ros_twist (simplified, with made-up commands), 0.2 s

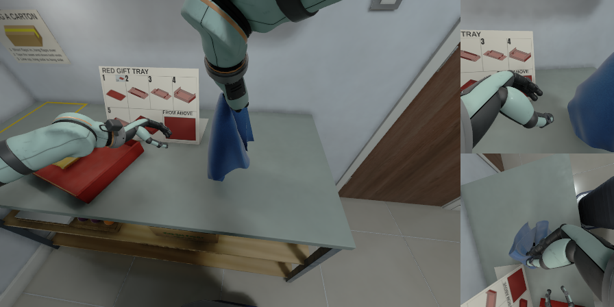R 542 71 1115, 81 36 -46, -31 -40 -86, 0, tips 12 32 106, 20 41 105, 6 41 107. L 528 260 972, 15 -71 -68, -98 -20 -2, 36, tips 13 -15 104, 18 -63 106, 4 -63 105. Base. Head 8 36. Camera 177 14 1312, 67 11 -73, 14 -99 -2

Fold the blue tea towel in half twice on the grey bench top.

right_twist: {linear: {x: 0.018, y: -0.015, z: 0.044}, angular: {x: -0.44, y: -0.12, z: 0.16}}
right_gripper: {position: 0.000}
right_thumb: {thumb_x: 0.000, thumb_y: 0.000, thumb_z: 0.000}
right_index: {index_x: 0.000, index_y: 0.000, index_z: 0.000}
right_middle: {middle_x: 0.000, middle_y: 0.000, middle_z: 0.000}
left_twist: {linear: {x: 0.002, y: -0.006, z: -0.061}, angular: {x: -0.34, y: -0.04, z: 0.15}}
left_gripper: {position: 0.036}
left_thumb: {thumb_x: 0.000, thumb_y: 0.000, thumb_z: 0.000}
left_index: {index_x: 0.000, index_y: 0.000, index_z: 0.000}
left_middle: {middle_x: 0.000, middle_y: 0.000, middle_z: 0.000}
cmd_vel: {linear: {x: 0.000, y: 0.000}, angular: {z: 0.00}}
head: {pan: 0.00, tilt: 0.00}
